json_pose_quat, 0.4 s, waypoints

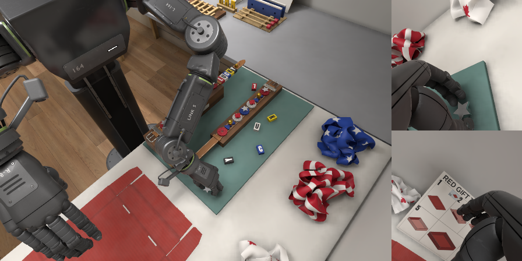R 571 -222 401, 0 0 -100, 100 0 0, 81, tips 13 -10 103, 18 89 104, 3 89 105, -11 90 102, -24 88 86. L 567 12 23, 0 0 -100, -90 -44 0, 24, tips 13 -22 104, 20 -59 106, 5 -58 105, -9 -34 55, -18 -33 50. Base. Camera 772 -135 723, -46 31 -83, 67 74 -9
{"right": {"position": [0.571, -0.222, 0.401], "rotation": [0.001, -0.707, -0.707, 0.001], "gripper": 0.081, "thumb": [0.013, -0.010, 0.103], "index": [0.018, 0.089, 0.104], "middle": [0.003, 0.089, 0.105], "ring": [-0.011, 0.090, 0.102], "little": [-0.024, 0.088, 0.086]}, "left": {"position": [0.567, 0.012, 0.023], "rotation": [0.001, -0.847, 0.531, 0.002], "gripper": 0.024, "thumb": [0.013, -0.022, 0.104], "index": [0.020, -0.059, 0.106], "middle": [0.005, -0.058, 0.105], "ring": [-0.009, -0.034, 0.055], "little": [-0.018, -0.033, 0.050]}, "base": [0.000, 0.000, 0.000]}

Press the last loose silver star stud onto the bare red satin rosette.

{"right": {"position": [0.572, -0.222, 0.401], "rotation": [0.000, -0.707, -0.707, 0.002]}, "left": {"gripper": 0.017, "thumb": [0.013, -0.025, 0.104], "index": [0.020, -0.053, 0.105], "middle": [0.005, -0.055, 0.105]}}
